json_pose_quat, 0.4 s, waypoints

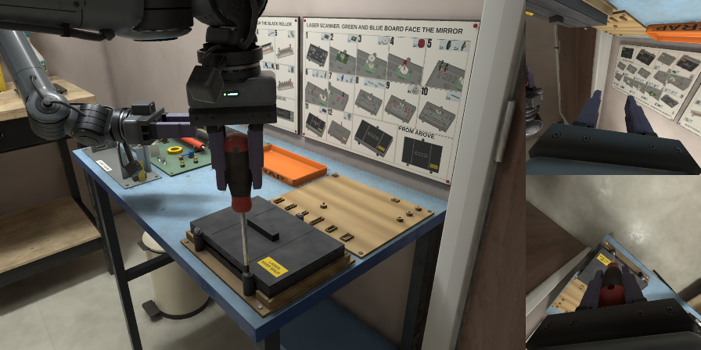R 214 -243 185, 1 0 -100, -77 64 -1, 32. L 317 53 162, 70 -71 0, 71 70 0, 44. Base. Camera -34 -605 385, 56 72 -41, 78 -63 -3
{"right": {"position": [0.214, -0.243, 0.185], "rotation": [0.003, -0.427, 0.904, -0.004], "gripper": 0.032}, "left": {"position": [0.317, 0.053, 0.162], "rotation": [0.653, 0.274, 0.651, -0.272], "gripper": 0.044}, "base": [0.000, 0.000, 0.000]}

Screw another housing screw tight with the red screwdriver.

{"right": {"position": [0.212, -0.239, 0.181], "rotation": [-0.001, 0.023, 1.000, 0.002], "gripper": 0.000}, "left": {"rotation": [0.652, 0.273, 0.653, -0.272]}}
